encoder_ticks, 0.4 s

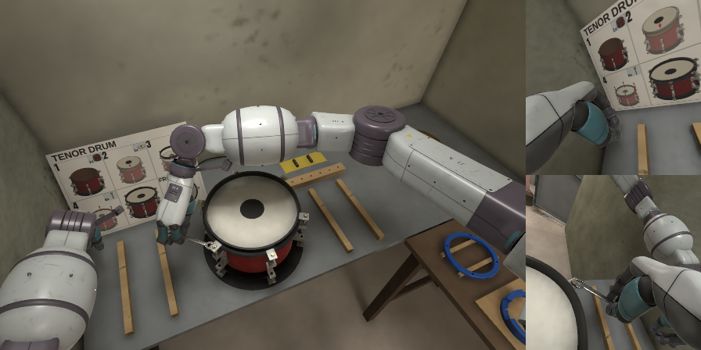R joints 104 21 -84 73 120 -69 -73, 757 92 196, 3 14 -99, -42 90 11, 4, tips 22 44 153, 30 68 155, 6 69 154. L joints 102 36 -91 65 58 -51 47, 973 261 99, 0 0 -100, -100 -8 0, 6, tips 21 -45 154, 30 -71 155, 6 -72 154. Torso joints 478. Base. Camera 323 218 877, 47 -47 -75, -71 -70 0
3227,2292,1094,2875,3415,1262,1212,4,22,44,153,30,68,155,6,69,154,3209,2452,1013,2792,2708,1467,2580,6,21,-45,154,30,-71,155,6,-72,154,478,0,0,2048

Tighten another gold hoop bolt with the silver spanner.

3242,2284,1092,2867,3419,1257,1216,0,23,53,151,30,62,152,6,65,151,3209,2452,1013,2791,2709,1468,2580,7,21,-44,154,30,-71,155,6,-72,154,479,0,0,2048
